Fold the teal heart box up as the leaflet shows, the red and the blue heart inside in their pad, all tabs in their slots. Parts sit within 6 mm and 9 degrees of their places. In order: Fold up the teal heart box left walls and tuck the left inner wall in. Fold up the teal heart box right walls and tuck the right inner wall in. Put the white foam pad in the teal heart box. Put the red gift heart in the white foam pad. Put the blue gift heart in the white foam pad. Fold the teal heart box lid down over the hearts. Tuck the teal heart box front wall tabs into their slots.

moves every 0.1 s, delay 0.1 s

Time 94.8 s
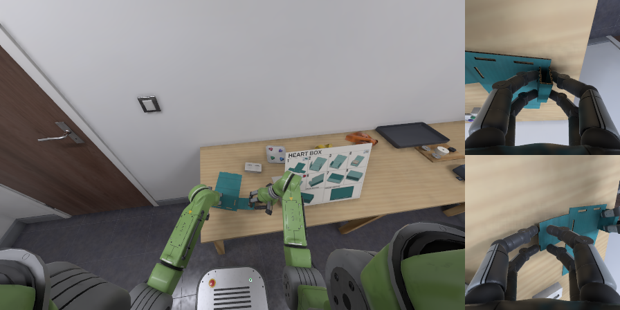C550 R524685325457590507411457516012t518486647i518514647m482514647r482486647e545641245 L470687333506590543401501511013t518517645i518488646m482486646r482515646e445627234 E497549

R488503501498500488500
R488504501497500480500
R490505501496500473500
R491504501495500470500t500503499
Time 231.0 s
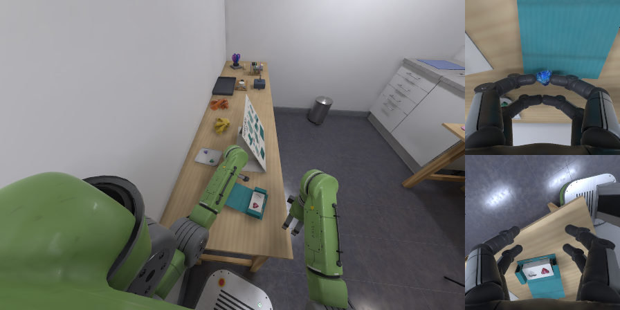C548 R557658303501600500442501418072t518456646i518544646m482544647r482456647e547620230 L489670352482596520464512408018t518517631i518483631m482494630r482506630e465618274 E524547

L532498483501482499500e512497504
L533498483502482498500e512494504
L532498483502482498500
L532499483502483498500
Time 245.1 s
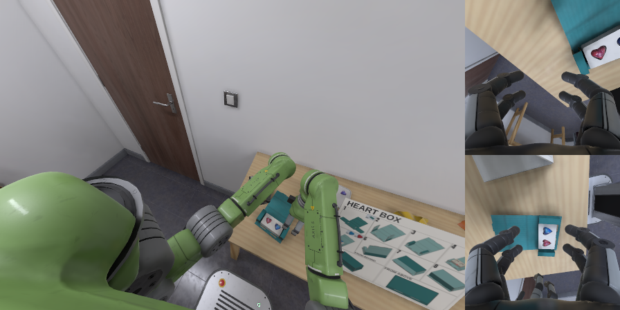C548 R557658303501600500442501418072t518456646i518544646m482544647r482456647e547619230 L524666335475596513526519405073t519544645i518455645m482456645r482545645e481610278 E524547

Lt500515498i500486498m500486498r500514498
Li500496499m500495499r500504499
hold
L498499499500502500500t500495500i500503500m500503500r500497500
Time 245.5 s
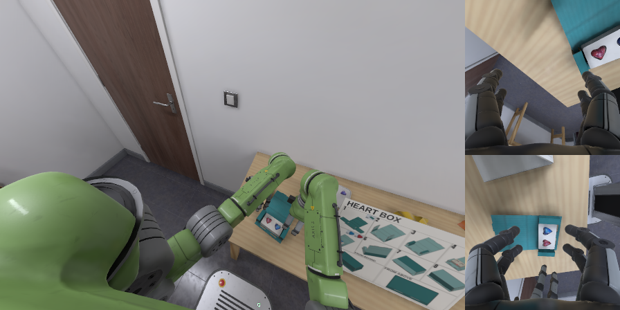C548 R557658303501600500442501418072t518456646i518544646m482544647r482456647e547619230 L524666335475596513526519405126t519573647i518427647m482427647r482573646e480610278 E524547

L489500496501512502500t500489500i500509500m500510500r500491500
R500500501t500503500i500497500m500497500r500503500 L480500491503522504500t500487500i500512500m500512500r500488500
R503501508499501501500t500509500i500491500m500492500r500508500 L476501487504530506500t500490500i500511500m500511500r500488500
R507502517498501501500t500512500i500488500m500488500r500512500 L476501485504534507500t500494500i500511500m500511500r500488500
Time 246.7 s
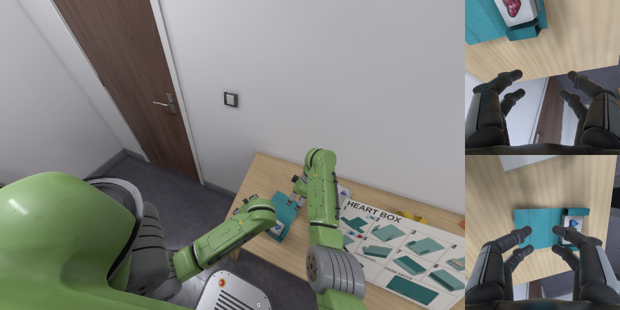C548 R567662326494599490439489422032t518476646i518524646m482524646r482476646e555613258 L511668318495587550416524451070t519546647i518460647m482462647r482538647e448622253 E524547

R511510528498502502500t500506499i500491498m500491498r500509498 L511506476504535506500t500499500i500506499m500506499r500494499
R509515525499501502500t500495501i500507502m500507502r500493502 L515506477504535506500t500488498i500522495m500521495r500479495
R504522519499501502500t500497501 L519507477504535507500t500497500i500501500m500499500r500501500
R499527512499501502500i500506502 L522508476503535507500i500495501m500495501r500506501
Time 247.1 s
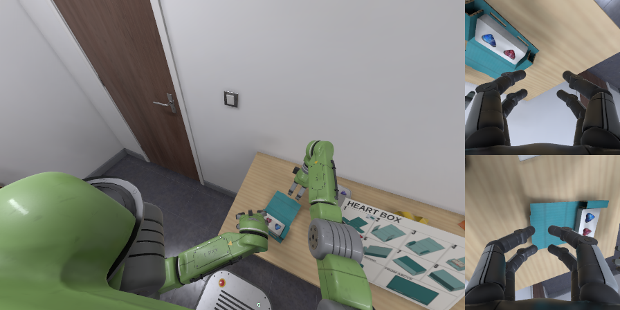C548 R572666338490598486437483424020t518481645i518517645m482516645r482483645e560610272 L517671308515584553401516502054t519538646i518469646m482469645r482530645e437623250 E524547

R497525506 L524508475503535506500
R497518503501500500500 L524509477504534506500t500501500
R498510500 L520511486503526505500m500498500
R499503499501500500500 L516512495501516503500
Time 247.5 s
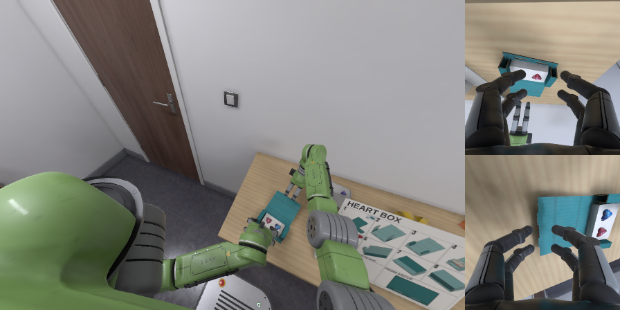C548 R571677342488598484437480425030t518477647i518523647m482522646r482477646e561611277 L527674298532583546415504553056t519536647i518465647m482465646r482535646e434625252 E524547

L510508499500508501500
hold
R500499499500500500500
hold
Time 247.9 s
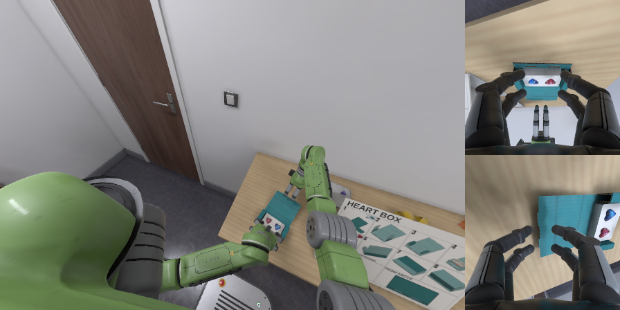C548 R571678342488598484437480425030t518477647i518523647m482522646r482477646e561612277 L532678298536583541424501565056t519536646i518464647m482464646r482536646e436627252 E524547

hold
hold
L504505503
Re500499501 L508511508e510512500
L509514510
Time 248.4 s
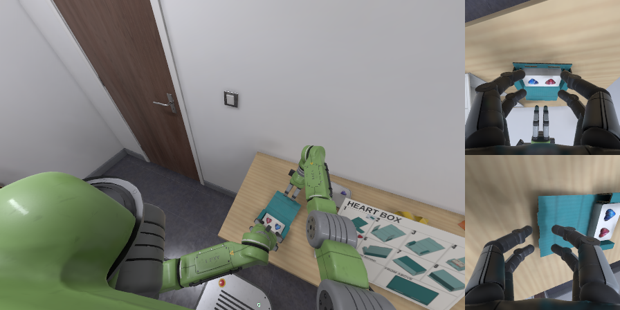C548 R571678342488598484437480425030t518477647i518523647m482522646r482477646e561612277 L533679298536583541424501565056t519536646i518464647m482464646r482536646e437627252 E524547

R500501499 L509514509
R500508499499500501500 L506511506
R499516499 L503509503
R500520499499500501500 L501508501
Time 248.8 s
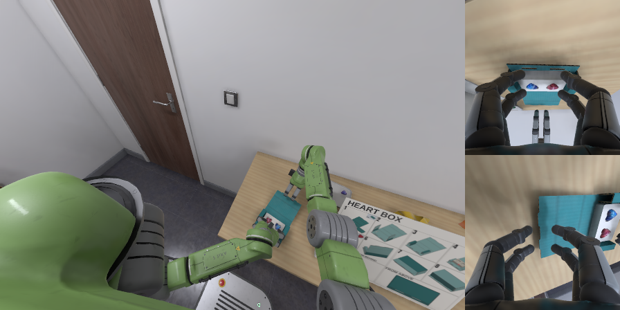C548 R571679342487598483437479425030t518477647i518523647m482522646r482477646e561611278 L536684302536584541424501565056t519536646i518464647m482464646r482536646e442630252 E524547

R500520498499500502500 L501507501
R498514495499500501500 L501507501500500499500
R495507492 L501507500
R493502491
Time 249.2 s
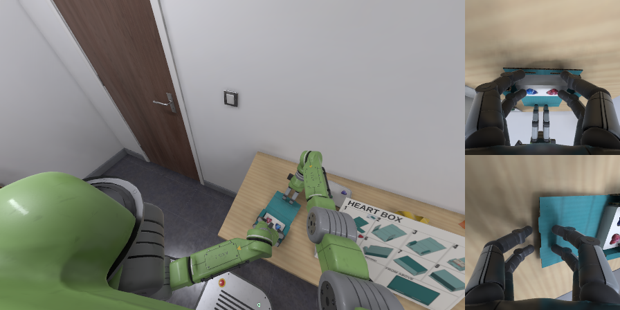C548 R571687341485597481438476425030t518477647i518523647m482523646r482477646e562612279 L537687303537583542424501565056t519536646i518464647m482464646r482536646e443631252 E524547

R493498491
R493494491i500501500
R492491491i500504501r500502500 Lm500499501r500499501
R492488490t500503499i500505501
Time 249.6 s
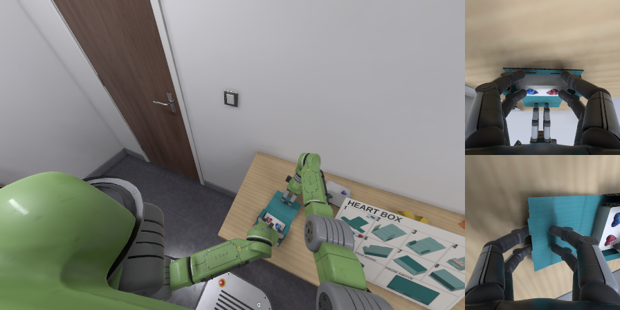C548 R568686338486597482438477425029t518475647i518519646m482523646r482476647e560615275 L538687304537583542424501565056t519536646i518464647m482465646r482537646e443631253 E524547

R491486489i500502500
R490486487t500504499
R488489485i500499500 Lm500499501r500499502
R487491484t500504499
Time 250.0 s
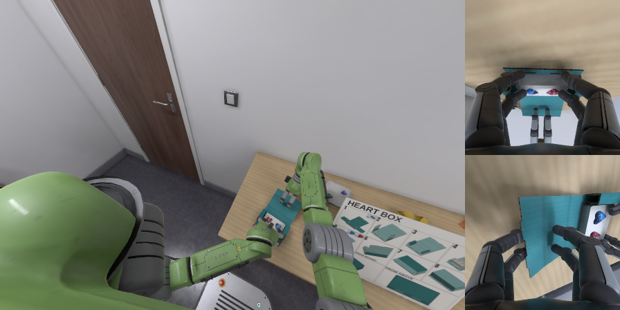C548 R564680334486597482438477425033t518475647i518524646m482523646r482477647e557617270 L538687304538583542424502565056t519536646i518464647m482464646r482536646e443631253 E524547

R487493484t500503499
R487496484
R488499485 L499506499
R492500490t500503500
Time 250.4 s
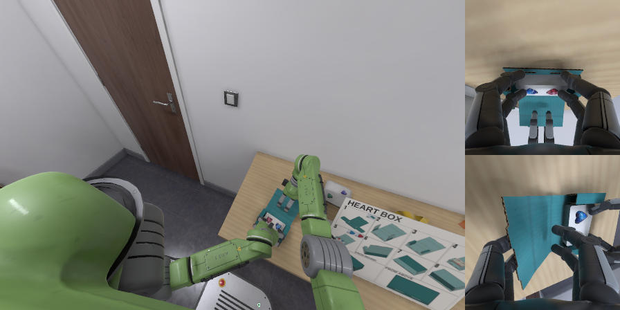C548 R559677327486597482438477425030t518477646i518523647m482523646r482477647e554619263 L538687304537582542424501565056t519536646i518464647m482464647r482536647e443631253 E524547

hold
hold
Rt500502500i500497500m500498500r500501500
Rt500501500i500495500m500496500 Lm500499500
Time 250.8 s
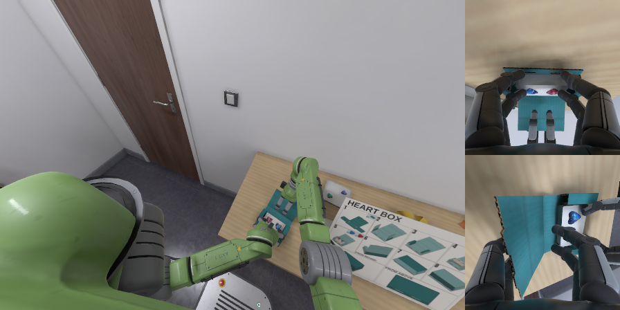C548 R557677325486597482438477425030t518477647i518523647m482523646r482476647e553620261 L538687304537582543424501565056t519536646i518464647m482464647r482536647e443631253 E524547

Rt500500499
Ri500495500m500496500 Lr500500501
Ri500495500m500496500 Lr500500501
Rt500500501i500495500m500496500 Lr500501500
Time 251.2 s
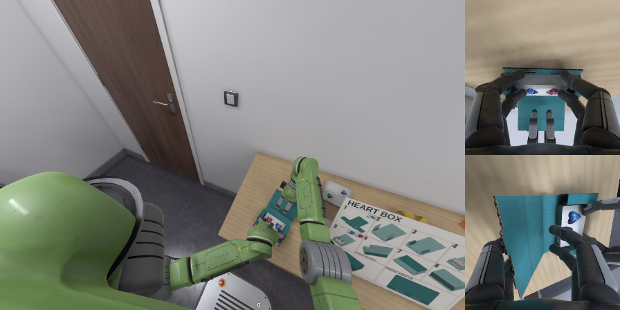C548 R557678325486597481438476425026t518476647i518518647m482519646r482476647e553620261 L538687304537582543424501565056t519536646i518464647m482464647r482536647e443631253 E524547

Rt500499500i500495500m500496500 Lm500499501
Ri500495500m500496500
Ri500495500m500496500
Ri500495500m500496500
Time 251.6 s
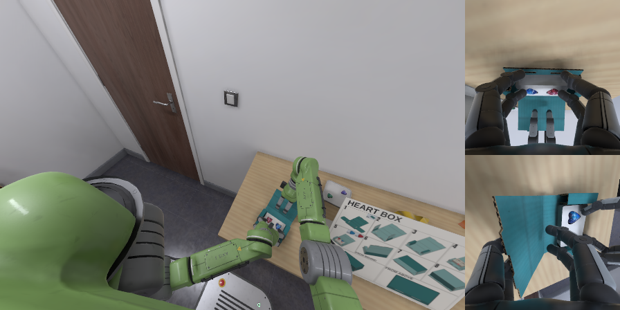C548 R557678325486597481438476425021t518475647i518512647m482514646r482476647e553620261 L538687304538582542424501565056t519536646i518464647m482464647r482536646e443631253 E524547

Ri500495500m500496500
Ri500495500m500496500 Lm500498500
Rm500495500
Rm500495500 L498507499r500500501
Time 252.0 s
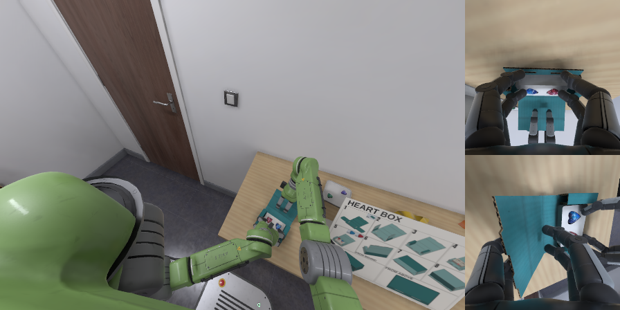C548 R557678325486597481438476425016t518475646i518506647m482510646r482476647e553620261 L538687304538582542424502565056t519536646i518464647m482464647r482536646e443631253 E524547

Rm500499500r500502499
Rt500512496i500483491m500485492r500520493 Lm500498501
Rt500524490i500468478m500471480r500536483
Rt500531485i500463469m500464471r500544474
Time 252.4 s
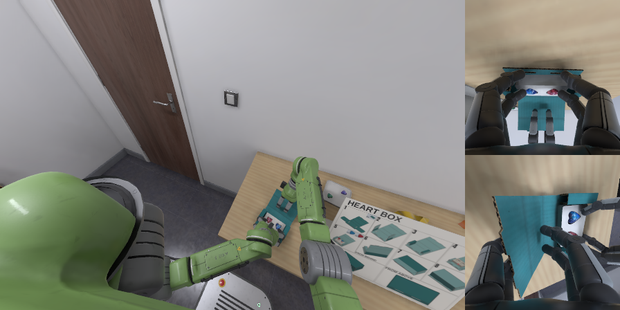C548 R557678325486597481438476425009t518477646i518501645m482504645r482478646e554620261 L538687304538582542424501565056t519536646i518464647m482464646r482536646e443631253 E524547

Rt500524488i500469473m500474479r500538477
Ri500469474
hold
hold
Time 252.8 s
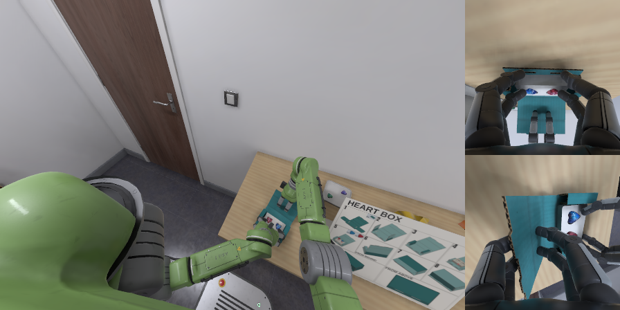C548 R557678325485597481438476426000t518483644i518496642m482496641r482484645e554620261 L538687304538582542424502565056t519536646i518464647m482464647r482536646e443631253 E524547

L498508499
R499498498 L498510500
R497493494502500499500
R494489490503500498500 Lm500499501r500501502
R492488488503500498500 Lr500502502
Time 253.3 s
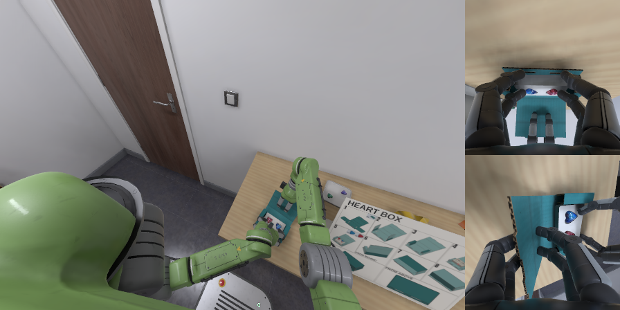C548 R556676323487598483437478425000t518483644i518496642m482496640r482484645e553620259 L538687304538582543424502565056t519536646i518464647m482463646r482535646e443632253 E524547

R490489487503500498500 Lm500500501
R490491486503499498500
R489492486503499498500t500522489i500468473m500473478r500537478 Lr500503502
R489495485502500498500
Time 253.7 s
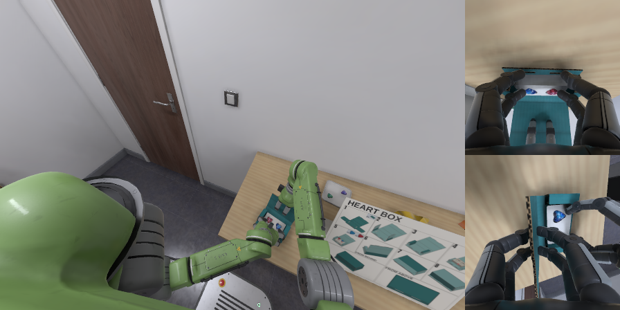C548 R552672318491599488437485424000t518484643i518496643m482496641r482484644e550622251 L538687304538582543424501565056t519536646i518464647m482463647r482535646e443632253 E524547

R489496486502500498500 Lm500501501
R493498491i500467471m500472476 Lr500504502
hold
hold
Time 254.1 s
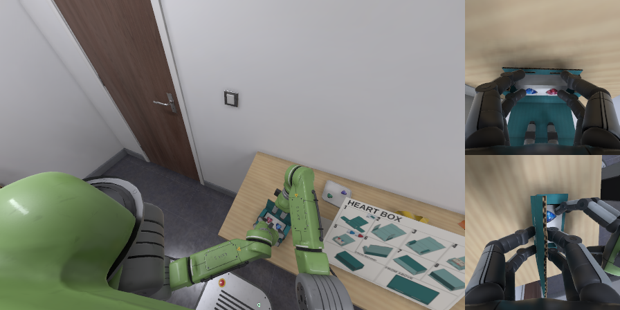C548 R548670314494599492436490424000t518484643i518497643m482497642r482484644e548623244 L538687304538582543424501565056t519536646i518464647m482463647r482535647e443632253 E524547

hold
R495500493501500500500 Lr500504501
R491501487502500498500t500521490m500471475r500536479
R488502484502499498500 Lr500505501
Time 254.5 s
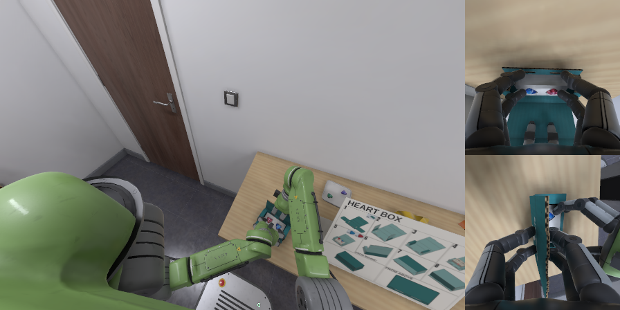C548 R547670312495600494436492424000t518484643i518497643m482497642r482484644e547624242 L538687304538582543424501565056t519536646i518464647m482464647r482535646e443632253 E524547

R488504485502499498500
R492503489i500466469m500470473 Lm500501501
hold
Rt500520491i500465468m500468471
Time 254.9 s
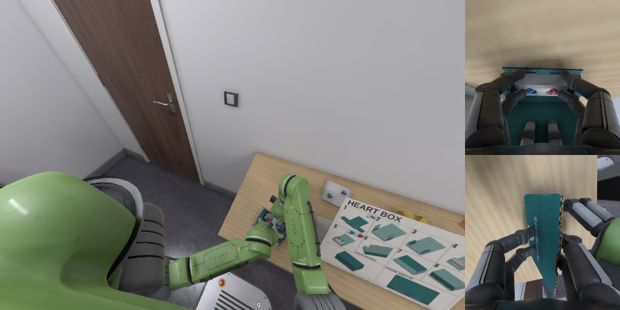C548 R544671309499600498436498423000t518484643i518497644m482498643r482482644e546627235 L538687304538582542424502565056t519536646i518464647m482464647r482536646e442631253 E524547

Lr500505502
R498502496t500516494i500472477m500475480r500530486
R501502500t500505498i500489494m500490494r500511497
R503500503t500499500i500501500m500501500r500500501
R503489502497500502500t500499500i500501500m500501500r500498500
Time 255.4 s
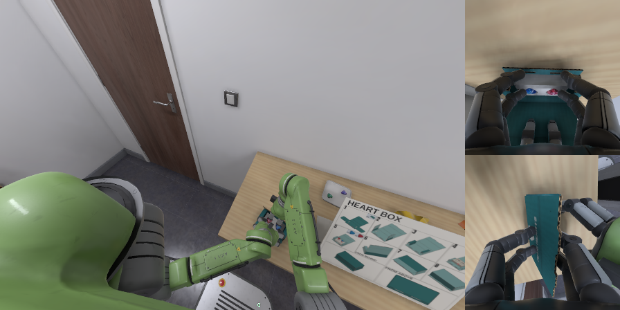C548 R544671309498600498436497423000t518483644i518498645m482499643r482483644e546627236 L538687304538582543424502565056t519536646i518464647m482464647r482536646e443632253 E524547

R502476502496500503500t500498500i500501499m500501499r500498500 Lr500505502
R502467502496500503500i500502499m500502499r500498499e502469510 Le502502500
R503465505496500503500t500494500i500508500m500508500r500494500 L498510500
R511472514496500503500t500490502i500516502m500517503r500492501
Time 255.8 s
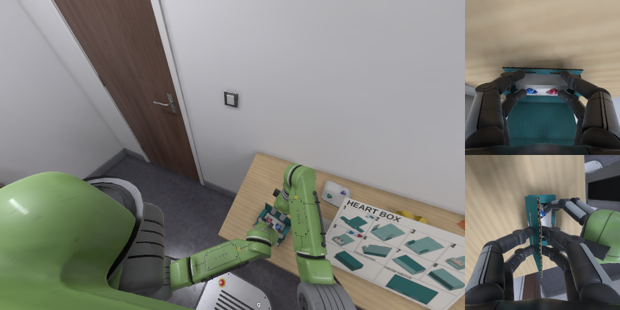C548 R545661310494600493436491423004t518481644i518500644m482501643r482480645e547621240 L538689304538582543424502565056t519536646i518464647m482464647r482536647e443633253 E524547

R519482523496500503500i500520502m500521503r500494501 Lm500499500
R522491526497500502500t500495502i500517502m500516503r500498502 Lm500499500
R519497523t500500501i500511501m500510501r500501501e508487524 Le501502500
R512500514500500500500t500502501r500503501e505492513 Le501503500
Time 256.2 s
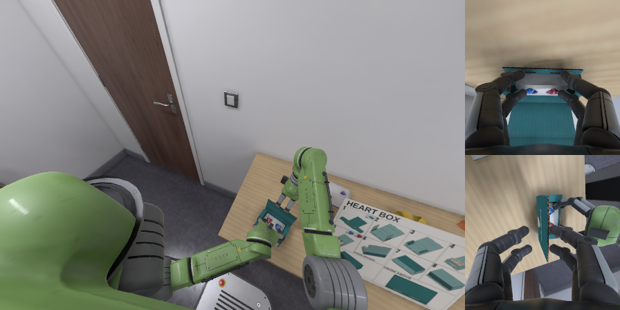C548 R553654319491599488437485424033t518471646i518520646m482521646r482473646e550610251 L538689304538582543424501565056t519536646i518464647m482464647r482536647e443633253 E524547

Rt500503500i500503500r500502500
Rt500504500
hold
hold
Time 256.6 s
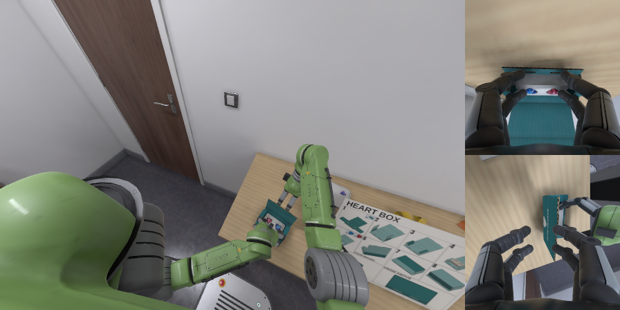C548 R554654321491599488437485424033t518475646i518524647m482524646r482475647e551608254 L538689304538582543424501565056t519536646i518464647m482465646r482536647e443634253 E524547

Lm500499500
R500501501
hold
R500501501
Lm500498501
hold
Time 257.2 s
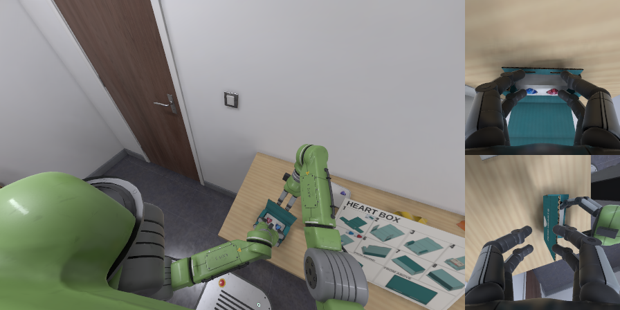C548 R554655321491599488437485424033t518476646i518524646m482524646r482475647e551608254 L538689304538582543424501565056t519536646i518464647m482465646r482536647e443634253 E524547

hold
R509505510496500503500
R516511518492500506500e513486532 Le501502499
R512523515491500507500e513493530
R504534506492500507500e509508520 Le501499500
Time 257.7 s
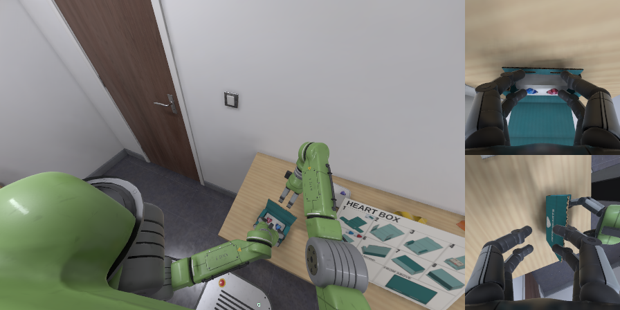C548 R558657325486597482438477425033t518476646i518524646m482524646r482475647e554605262 L538689305538582543424501565056t519536646i518464647m482465646r482536647e443634254 E524547

R498532497494500506500e505513509 Lm500497501
R494523491496500504500
R490516486498500502500
R488509485499500501500
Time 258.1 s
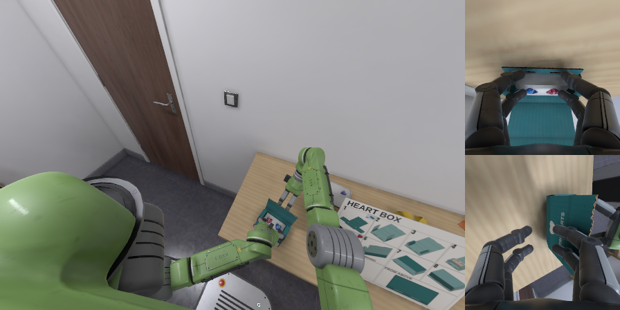C548 R557669324478593472440464428033t518476646i518524646m482524646r482475647e556608267 L538688304538582543424501565056t519536646i518464647m482465647r482536647e443633253 E524547

R488507485
R489507487m500501501 Lr500504501
R491509489 L497510499499500500500
R493509491 L498510499501499499500
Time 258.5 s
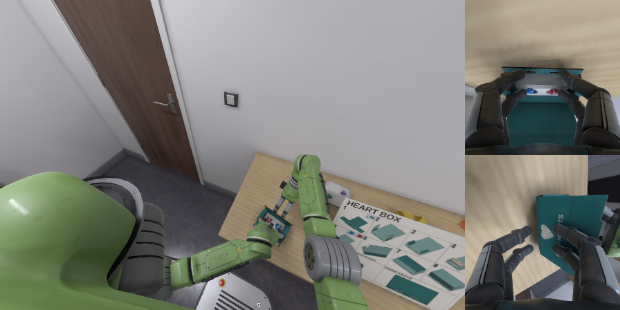C548 R552672318477593471441463429032t518476646i518524646m482524646r482475647e554612261 L538688304538582543424501565056t519536646i518464647m482465647r482536647e443633253 E524547

R495508493 L498510499502499498500
R497506496 L497509500503500497500m500496501
R498505497i500501501m500502501 L497509500504500497500
R498505497 L498509500504499497500
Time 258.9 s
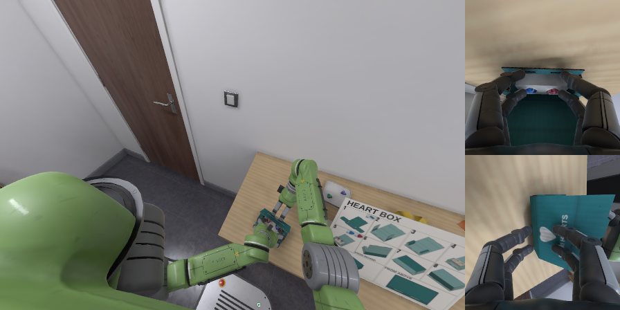C548 R550675316477593471441463429032t518476646i518524646m482523646r482475647e553614258 L538688304542578547424501565056t518536646i518464646m482464647r482536647e440634253 E524547

R498506498 L498509500503500498500m500501499
R499506498m500503501 L499508501502500499500t500499500i500501501r500499499
R499505499 Lt500494500i500508500m500509498r500491498
Lt500490498i500515498m500515497r500483496
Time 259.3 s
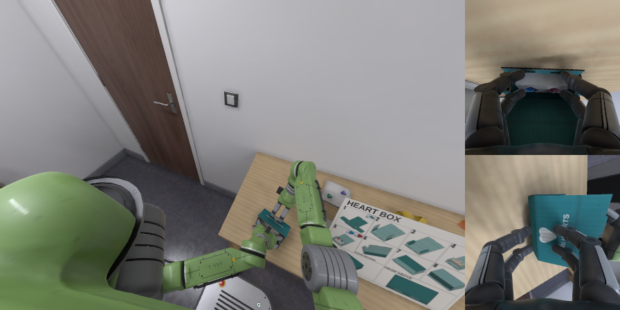C548 R549676315477593471441463429032t518476646i518524647m482524647r482475647e552615258 L538688304545573551424502565056t518536646i518464646m482463647r482539648e438634253 E524547

Ri500501500 Lt501488498i500517497m500516497r500483496
Lt501494499i500511499m500508499r500491499
Rm500502500 Lt501501501i500502501m500497501r500502501
R500501499 L498502498t501504502i500495502m500493502r500507502
